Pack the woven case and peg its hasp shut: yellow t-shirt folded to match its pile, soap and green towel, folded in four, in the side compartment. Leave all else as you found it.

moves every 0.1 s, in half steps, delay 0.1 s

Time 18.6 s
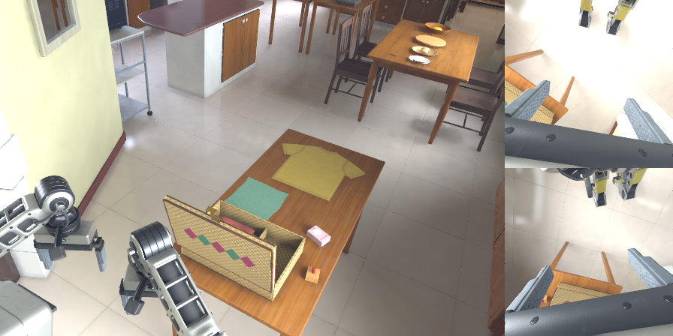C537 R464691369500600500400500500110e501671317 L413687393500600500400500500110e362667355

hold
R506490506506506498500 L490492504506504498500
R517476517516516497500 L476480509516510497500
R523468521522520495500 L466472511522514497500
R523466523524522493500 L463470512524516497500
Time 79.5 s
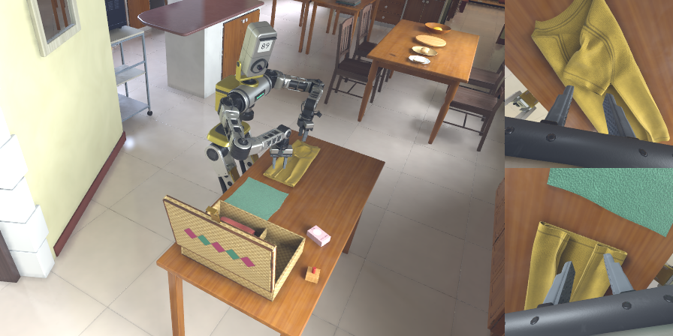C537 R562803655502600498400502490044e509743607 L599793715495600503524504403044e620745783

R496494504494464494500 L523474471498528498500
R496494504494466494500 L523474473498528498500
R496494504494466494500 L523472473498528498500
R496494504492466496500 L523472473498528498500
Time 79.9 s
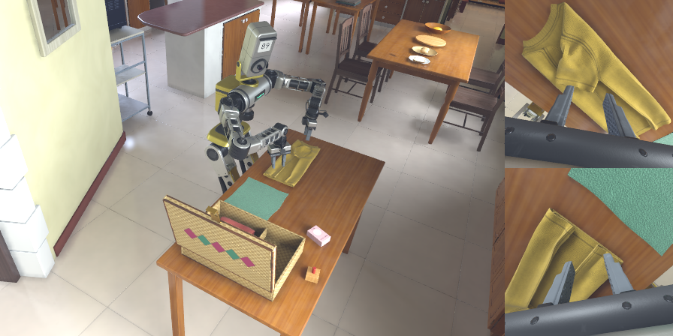C537 R561802656508600496407505464044e507743606 L604787709496600503503503400044e621741777

R494494504492466496500 L523472473498528498500
R494494504492466496500 L523472471496528500500
R494494504492466496500 L521472471498528500500
R496494506492468496500 L521472471498528498500
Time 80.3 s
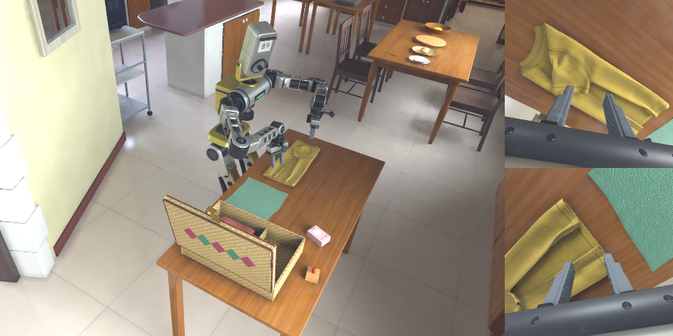C537 R560800657513599492420506441044e506742606 L609781703497600501481501402044e622738772

R496494506490468496500e504488500 L523472471498528498500
R496492504490466498500 L523472471498528498500
R496492504490466498500 L523472471498528498500e499468476
R496494504490468498500 L521474473498526498500e497460478
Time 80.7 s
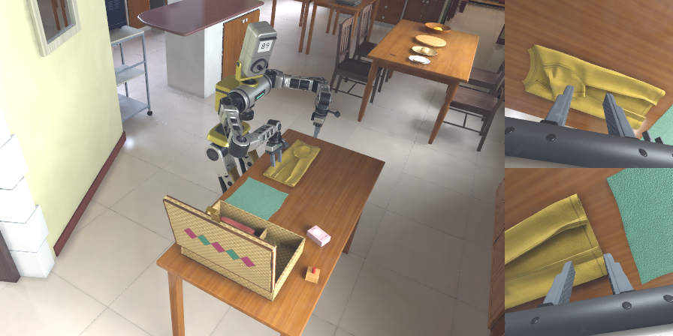C537 R559799658518598489437503422044e507740606 L614774696499600501461500408044e621734766

R498498504494480498500 L513482483498516498500e498474490
Le498492496
R500500500
hold
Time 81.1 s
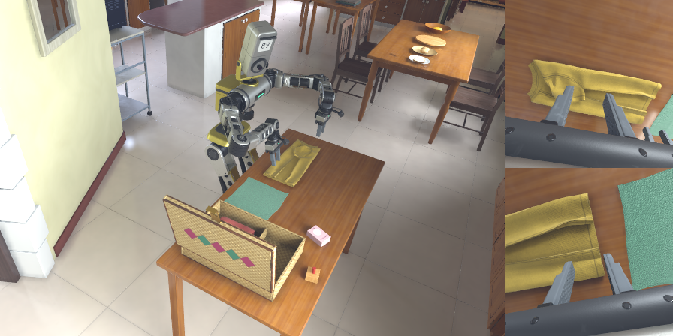C537 R558798659521597488450500413044e507739606 L617771692500600500449500414044e621729763

B498500500
B491500500
B482500500
B478500500
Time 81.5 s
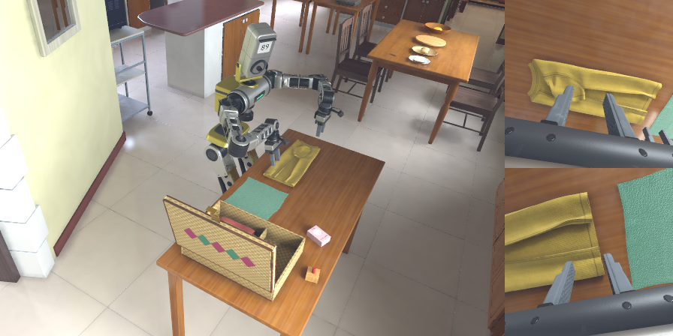C537 R557798659521597488450500414044e505740606 L616771693500600500450500414044e620729764

B484500500
hold
hold
hold
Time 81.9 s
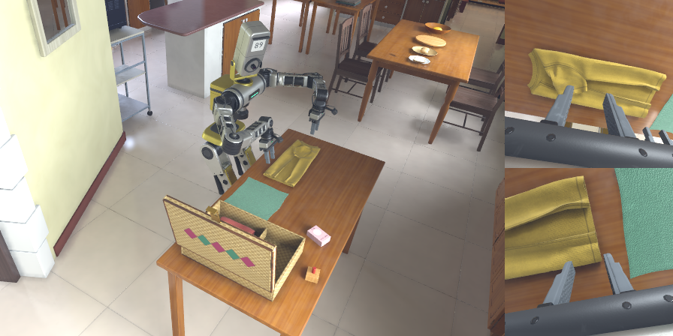C537 R551798663521597488450500414044e499740610 L609770697500600500450500414044e614729768

hold
hold
hold
R500506502 L481524469
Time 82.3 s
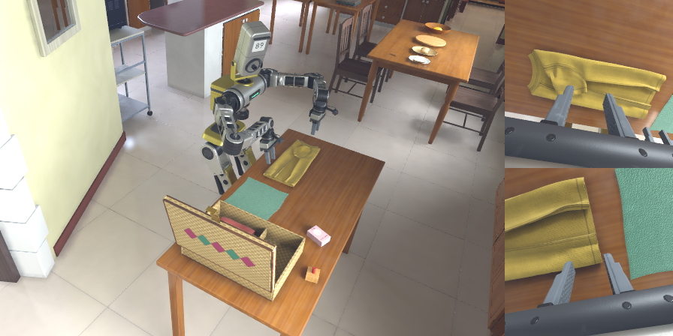C537 R552798662521597488450500414044e500740609 L610771696500600500450500414044e614729767

R498512504 L463548438
R498516504e506502504 L457556422
R498514504 L459554422
R500514504 L457554422
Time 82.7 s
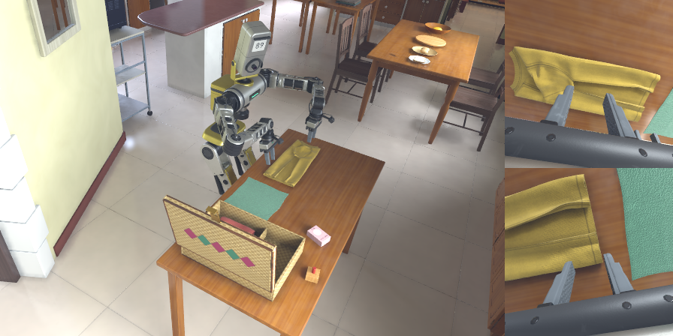C537 R551800663521597488450500414044e500740610 L604779686500600500450500414044e612732757

R500516504 L457554420
R502512504 L459550420
R500512504 L461548424
R500516506 L461548426
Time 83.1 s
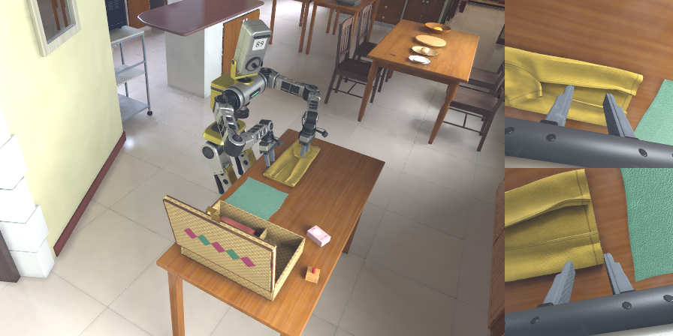C537 R552803664521597488450500414044e501742610 L594790669500600500450500414044e604737740

R500518506 L463548430
R500522504 L470554445
R500528502 L478560459
R500532502 L481564465
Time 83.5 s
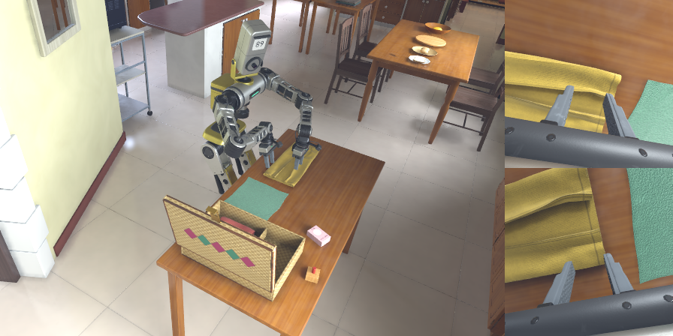C537 R551806665521597488450500414044e502744611 L587799655500600500450500414044e593742726

R500530502 L481560469
R500528502 L489546479
R500524502 L498530492
R500524502 L502524498
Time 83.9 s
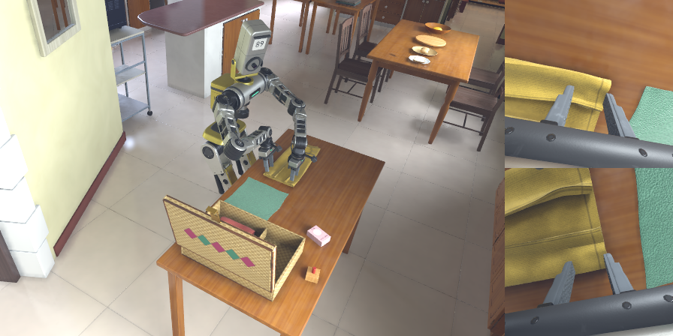C537 R551814665521597488450500414044e503748612 L583814648500600500450500414044e583748719

R500524500 L500526500
R500524500e504506502 L498526500
R500520500 L498522500
R500512500 L498512500
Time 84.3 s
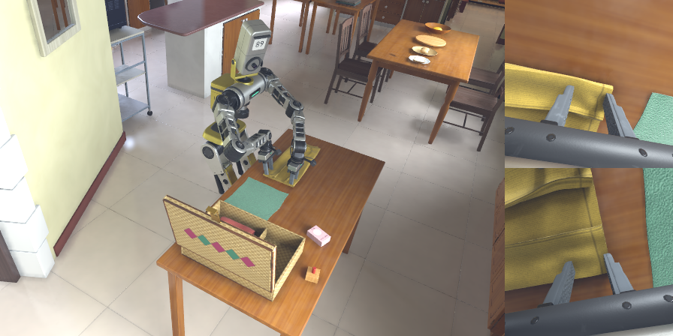C537 R551819666521597488450500414044e503751612 L583819648500600500450500414044e581750719

hold
L500502500
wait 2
R500506500 L500502500
R500508500 L500504500
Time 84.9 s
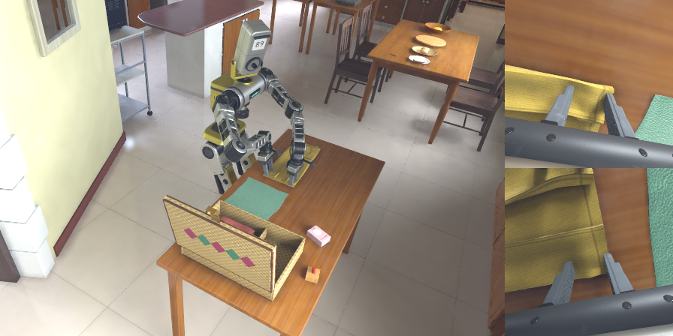C537 R551820666521597488450500413044e503751612 L582821648500600500450500414044e581751719

R500508498
hold
hold
R500508498498500502497 L500504500500500500497
hold
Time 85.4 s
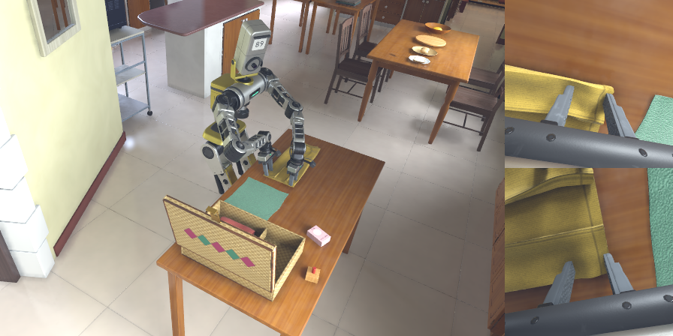C537 R551821666521597488450501413044e503751612 L582821648500600500450500414044e581751719

R500508498500502500497
R500508498500502500500 L502502500500500500497
R500508498498500502497
L502504500500500500497
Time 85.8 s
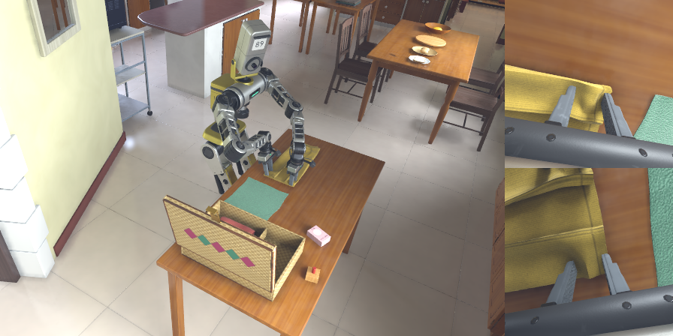C537 R552821666522597488450501414038e503751612 L582821648500600500450500414039e581751719

R498508496500500502497
L500502500502500500497
R498508496500502502497
L500504500500500500497
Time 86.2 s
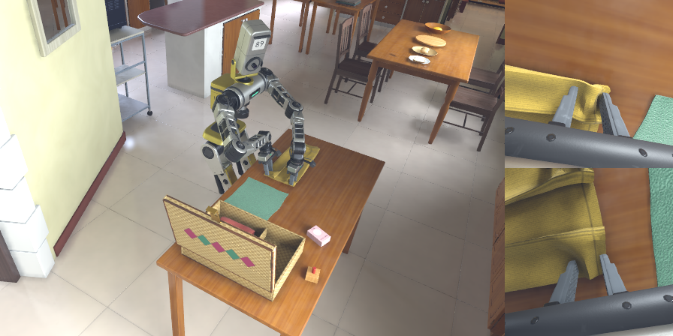C537 R552821666521597488450501413033e503751612 L582821648500600500450500414033e581751719

R498508498498500500497
L502504500500500502497
R498508498500500502497
L500502500500500500497
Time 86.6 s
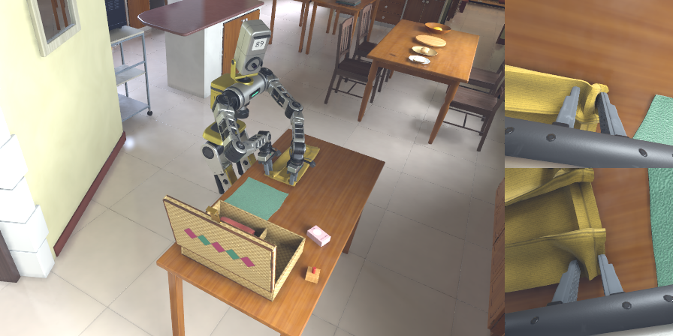C537 R552821666522597488450501413029e503751612 L582821648500600500450500414028e581751719

R498508498498500502497
L502504500500500500497
R498508498500502502497
L500502500500500500497
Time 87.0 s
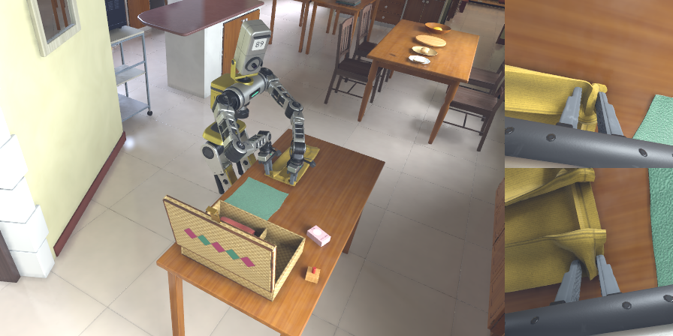C537 R552821666522597488450500413024e503751613 L582821648500600500449500414022e581751719

R498508496500500502497
L502504500500500500497
R498508498498500502497
L500504498500500500497
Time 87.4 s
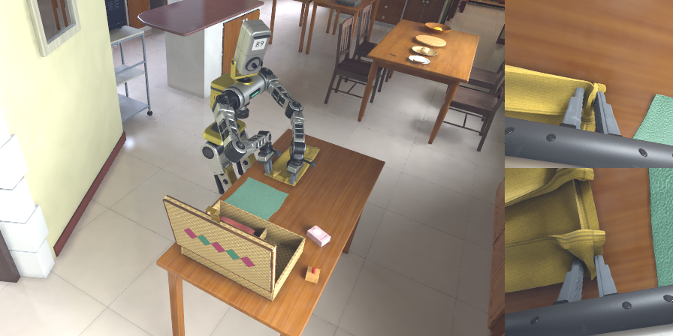C537 R552821666522597488450501413019e503751612 L582821648500600500449500414017e581751719

R498508498500500502497
L500504500500500500497
R496508496500502502497
L502502500500500500497
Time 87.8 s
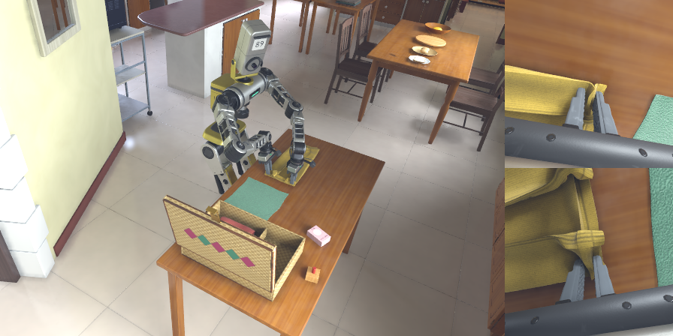C537 R552821666522597488450501413015e503751613 L582821648500600500449500414013e581751719

R498508498498500502497
L500504498500498500497
R498508498500500502497
hold
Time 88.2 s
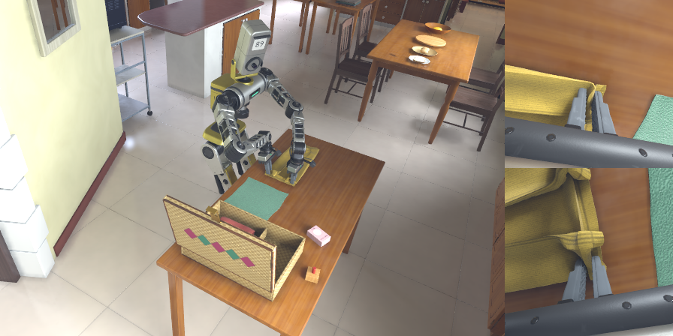C537 R552821666521597488450500413011e503751613 L582821648500600500450500414010e581751719

hold
hold
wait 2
R498496498500500502497 L500494500500500500496
R498486500500500502497 L502484502
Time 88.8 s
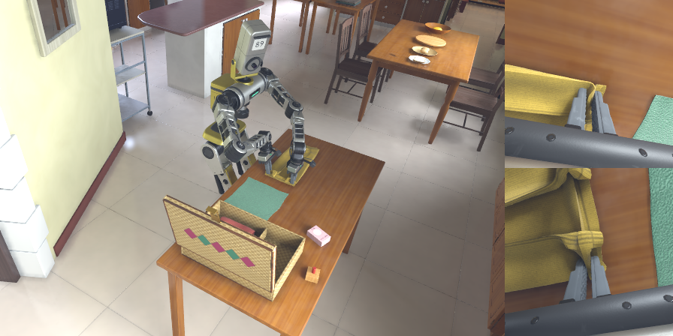C537 R552820666521597488450500413008e503751613 L582821648500600500450500413010e581751719

R504478506500500500497 L506478508
R509472514 L509474514500500502497
R513468523 L513468519
R513466525 L515466523502500500497
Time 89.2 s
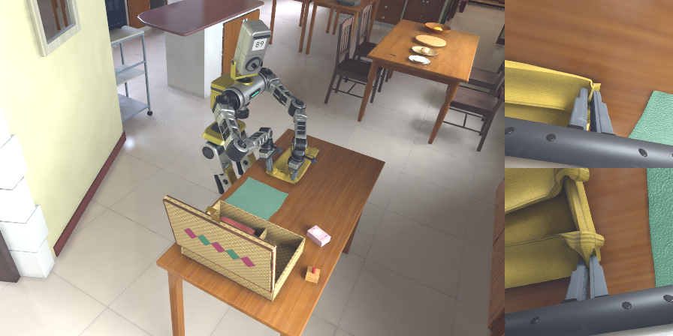C537 R553815668521597488450500414005e505750613 L584815650500600500450499413006e585749721

R517462529 L517462527502500500500
R519460531502500502500e545480514 L517460529
R521458535 L519456533502500502500
R519456535 L518456537
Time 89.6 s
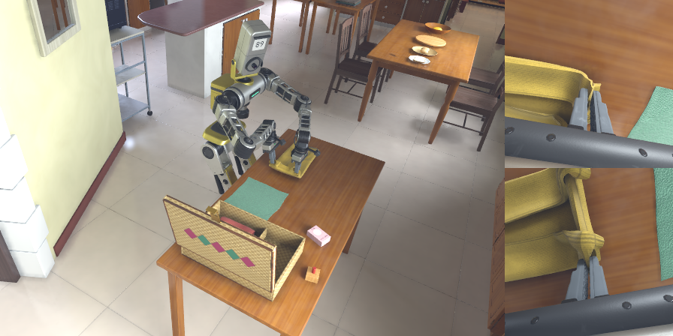C537 R557807674520597489450500414005e514747615 L587807656499600500450500413006e593745727

R519454535502500500500 L520454537
R522454537502500502500 L520454537502500502500
R524456539502500502500 L522454539504500502500
R524456541 L524456543
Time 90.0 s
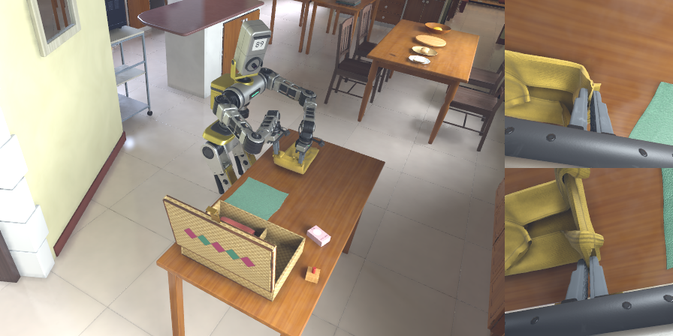C537 R561797682519598490450501414005e524743620 L592797664498600502450500413006e600740734

R524460543502500500500 L526458545
R524464545 L526462547502500502500
R524468545502500502500 L526468547
R526472547 L526474547504500502500
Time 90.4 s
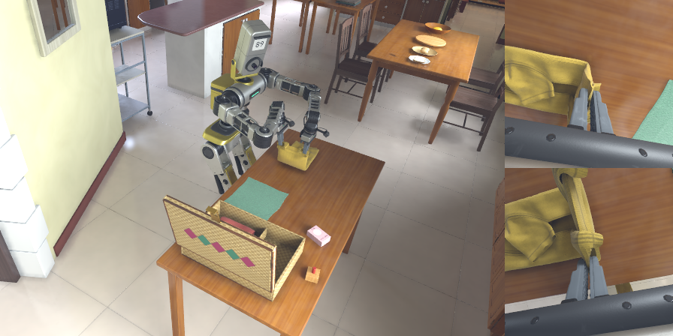C537 R567788692519598491450502414005e534740627 L598788674497600503450501413006e606736743

R526478547502500500500 L526482547
R528486547504500500500 L526488545
R528494547 L526494545502500500500
R528498547 L526498545504500502500
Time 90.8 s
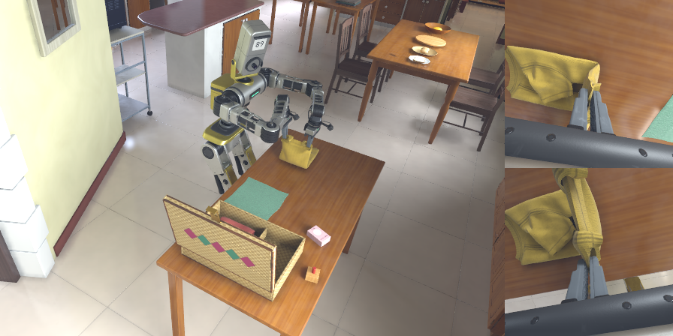C537 R573784702518598493450503414005e543738636 L603784684497600504450502413006e611734753

R528506545502500500500 L524506547
R528512545 L524514547
R526518545502500502500 L526520547502500500500
R526524545 L528522545504500502500
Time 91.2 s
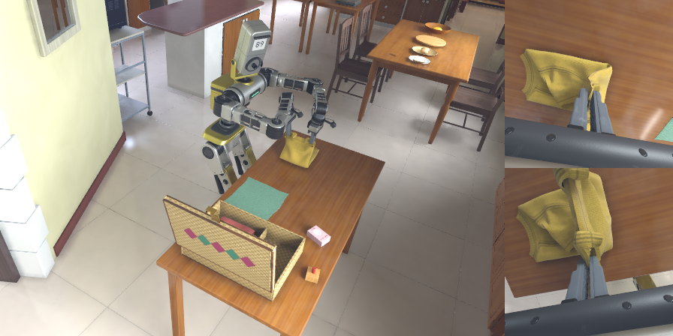C537 R579786712517598494450503414005e549738645 L609786694496600506450503413006e613734762

R526530543502500500500 L526526543
R524532541504498500500 L524532543
R524534539 L524536543502500500500
R524536537502500500500 L524536539
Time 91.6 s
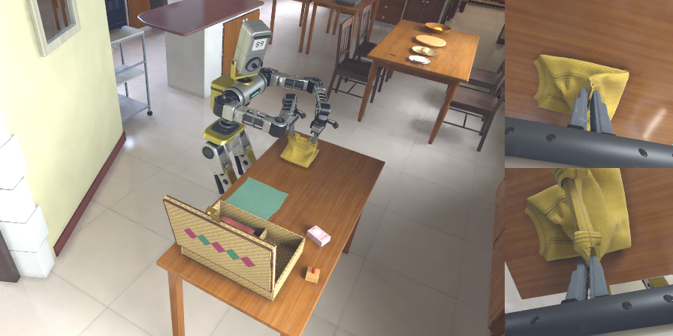C537 R584792721516599495450504413005e553741654 L615792704495600507450504414006e615737771

R523538535 L522538537502500502500
R519538533502500500500 L520538537
R517536531 L519536535502500500500
R519532531502500500500 L517534531
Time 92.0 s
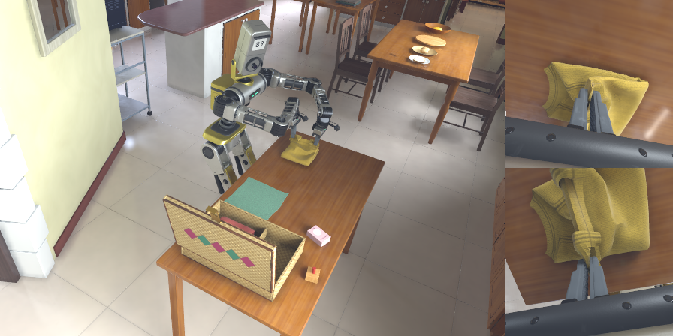C537 R589799728515599496450504414005e555745662 L619799711494599508450504414006e615741778

R515530529 L515530527
R515528527502500500500 L515530525502500500500
R513526523 L511526522
R511522519 L509522518
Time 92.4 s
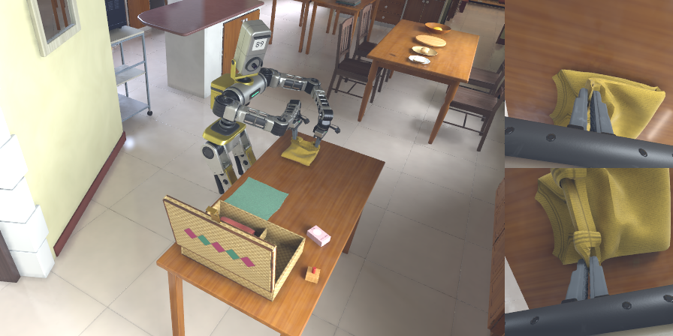C537 R593807735515599497450505414005e556748669 L623807718494599510450505414006e614743783

R506512510 L506512510
hold
hold
hold
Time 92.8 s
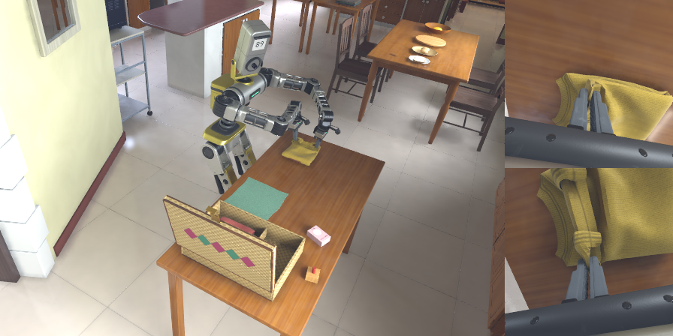C537 R594809737515599497450505414005e557750672 L624809720494599510450505414006e614744785

R502498504502500500535 L502498502502500500534
R504496506504500498500 L504498504
R504496508504500498500 L504498506504500498500
R504498508504500498500 L504498508504500496500
